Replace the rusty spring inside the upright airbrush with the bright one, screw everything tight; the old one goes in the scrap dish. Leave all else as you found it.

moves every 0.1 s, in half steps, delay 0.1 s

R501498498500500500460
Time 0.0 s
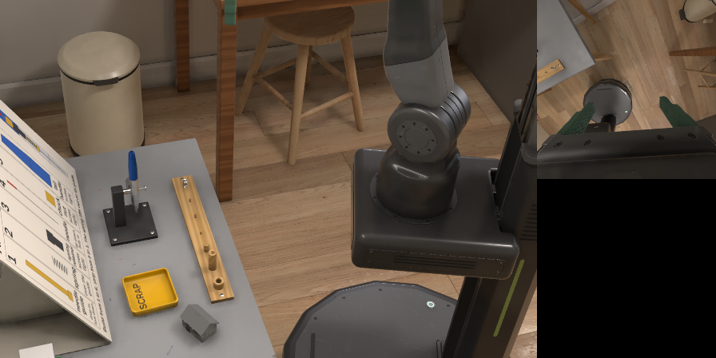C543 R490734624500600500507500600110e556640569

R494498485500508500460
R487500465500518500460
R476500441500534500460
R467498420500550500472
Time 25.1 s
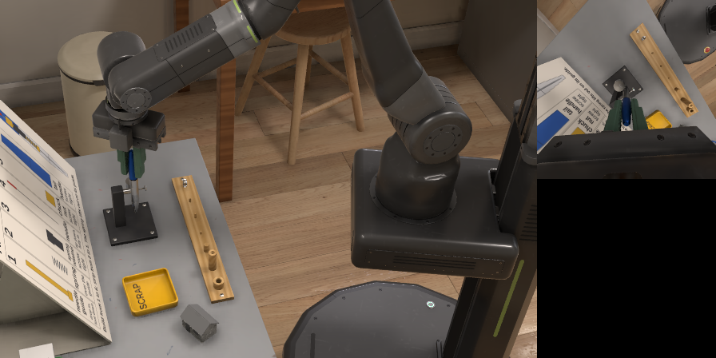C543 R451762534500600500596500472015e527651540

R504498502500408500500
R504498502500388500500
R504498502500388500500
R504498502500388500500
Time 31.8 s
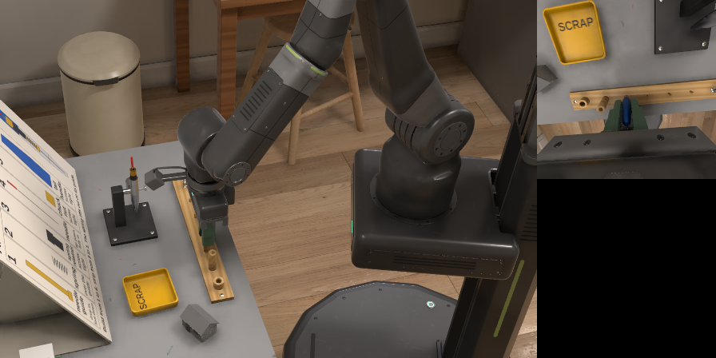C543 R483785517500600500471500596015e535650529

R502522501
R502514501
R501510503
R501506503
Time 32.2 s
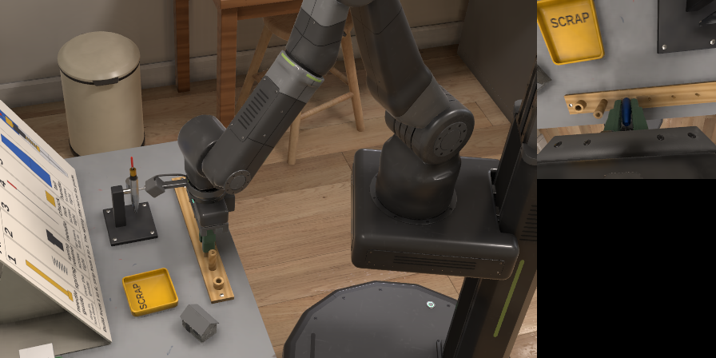C543 R484789517500600500471500596015e532651527

hold
hold
R502498501500500500514
R502500501500500500511
hold
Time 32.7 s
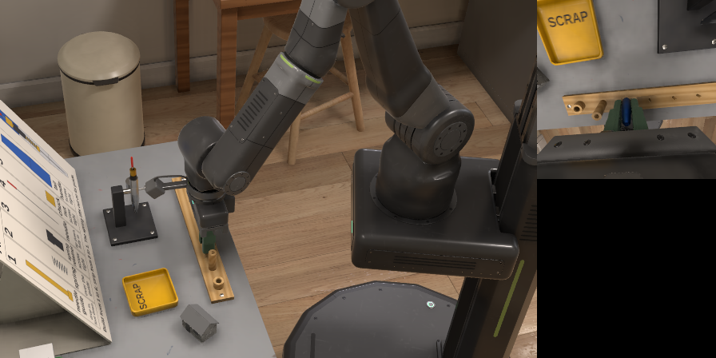C543 R483789517500600500471500596015e531652527

hold
R502498501
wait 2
R502484501500512500500
R502468501500526500500
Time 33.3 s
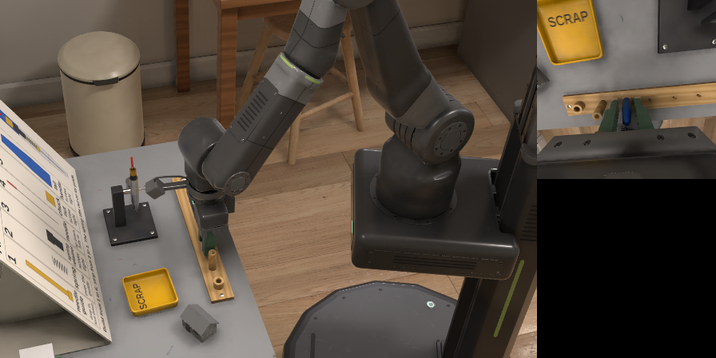C543 R483790517500600500471500596026e531652527

R500456500500536500500
R502452501500544500500
R502448501500548500500
R501446503500552500494
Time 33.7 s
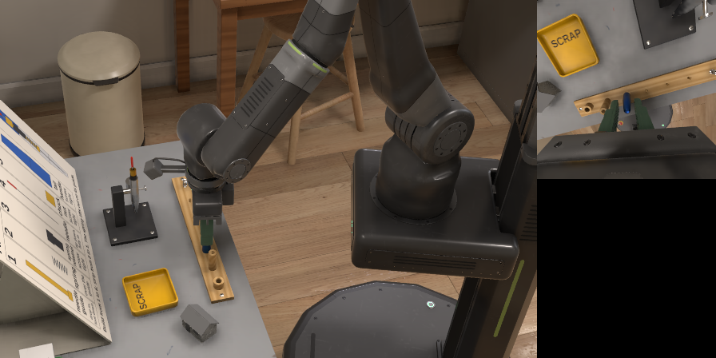C543 R483781517500600500496500600026e537648530

R494440506500564500500
R488434509500576500500
R476434514500584500504
R465440517500588500500
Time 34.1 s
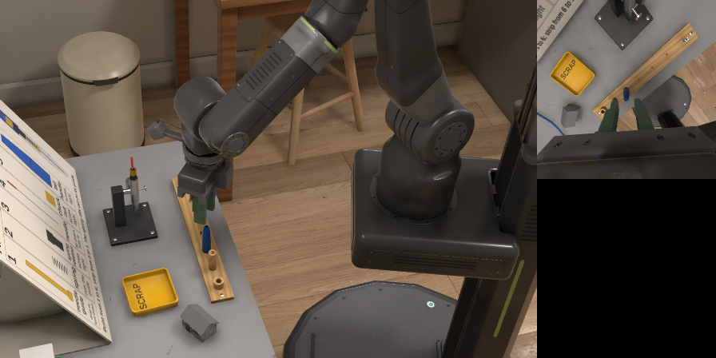C543 R482769518500600500542500591026e545644536

R457448524500590500500
R451454526500590500500
R448462528500590500500
R445468529500590500500
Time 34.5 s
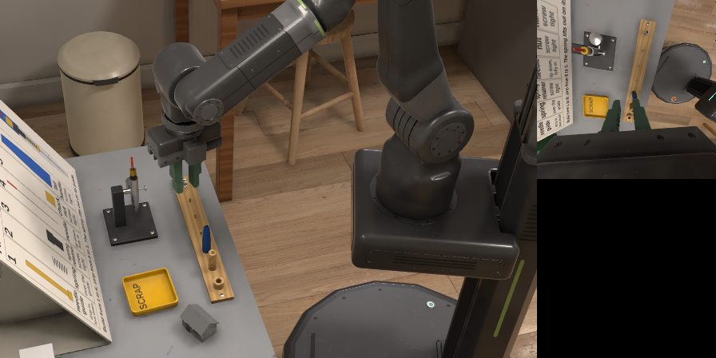C543 R473757522500600500589500545020e545643539

R441472532500590500500
R440476533502588501500
R443484533502578501500
R450492529501568503500
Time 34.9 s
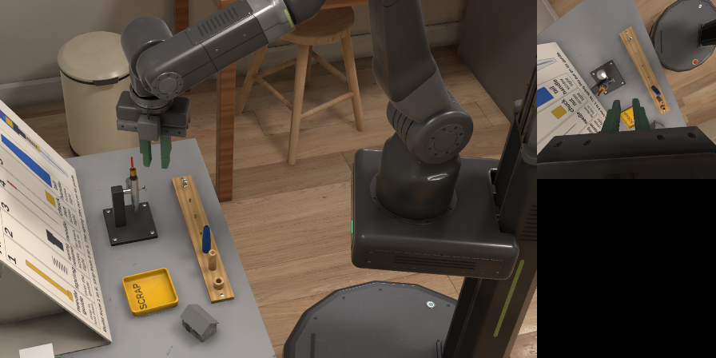C543 R460751529501600500598499480020e539645541

R461500522499554502500
R473510515500540500500
R489522508500536500500
R498532504502536501500
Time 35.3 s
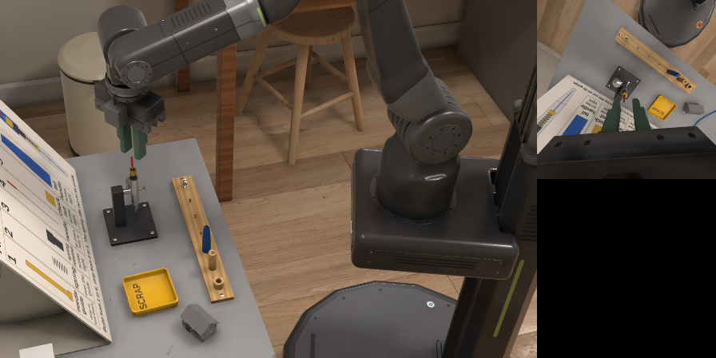C543 R451751534501600500581499442020e532648541

R502538501501536503500
R503540499499534502500
R503534499500530500500
R504524502500522500500
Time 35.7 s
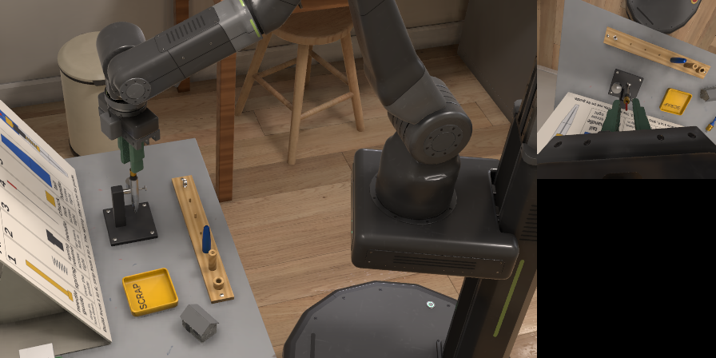C543 R451759534500600500563500422020e528650540

R504512502500512500500
hold
hold
R502498501500498500480
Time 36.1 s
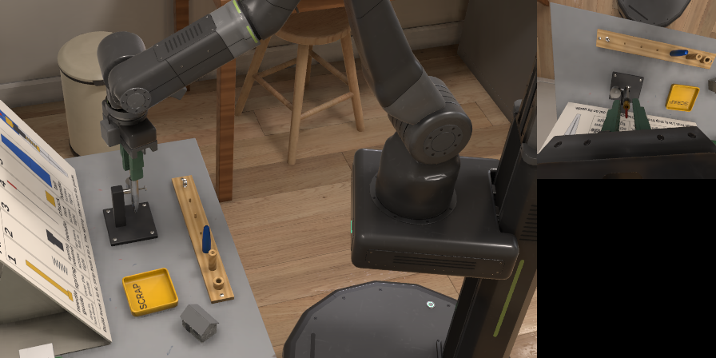C543 R451762534500600500554500416020e527651540

hold
hold
hold
hold
hold
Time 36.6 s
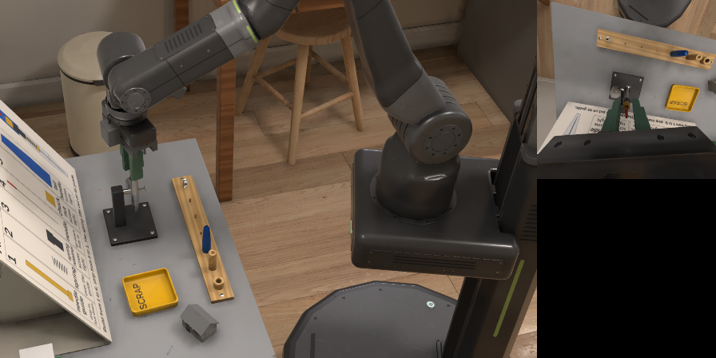C543 R451762534500600500555500416020e527651540

hold
R502500501
hold
hold
R502500501499456502500
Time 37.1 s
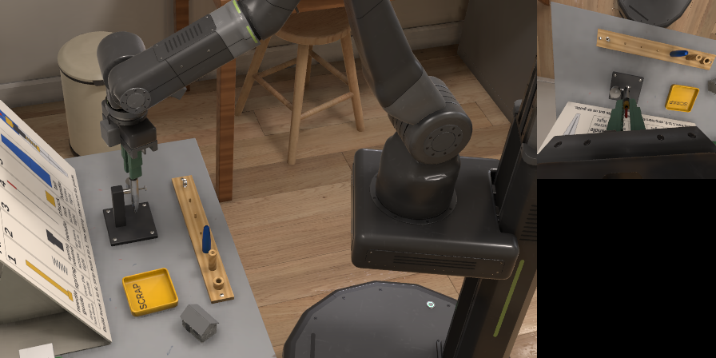C543 R451762534500600500555500416009e527651540

R502500501499408502500
R502500501500390500500
R502500501500388500500
R502500501500388500500
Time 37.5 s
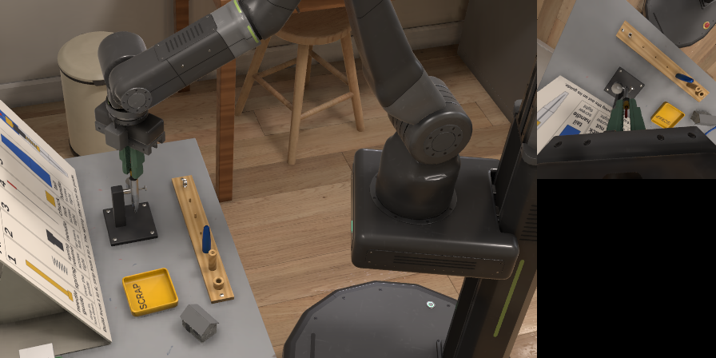C543 R451762534500600500590500456009e527651540

R502500501500388500500
R502500501500388500500
R502500501500388500500
R502500501500388500500
